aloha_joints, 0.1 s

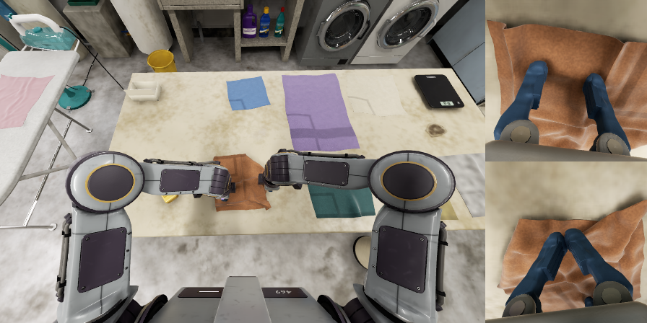R joints 117 11 47 106 47 -16 -88, 359 -98 863, 0 0 -100, -100 0 0, 0. L joints 117 1 43 109 39 -14 -79, 334 71 841, 0 0 -100, 100 0 0, 36. Torso joints 461. Base. Head 0 69. Camera 216 0 1479, 36 0 -93, 0 -100 0
[2.049, 0.024, 0.742, 1.894, 0.680, -0.236, -1.370, 0.51, 2.037, 0.189, 0.821, 1.857, 0.826, -0.271, -1.541, 0.00, 0.461, 0.000, 0.000, 0.000, 0.002, 1.200]

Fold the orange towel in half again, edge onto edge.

[2.023, 0.024, 0.741, 1.882, 0.685, -0.220, -1.380, 0.51, 2.036, 0.189, 0.821, 1.857, 0.826, -0.271, -1.541, 0.00, 0.462, 0.000, 0.000, 0.000, 0.003, 1.200]
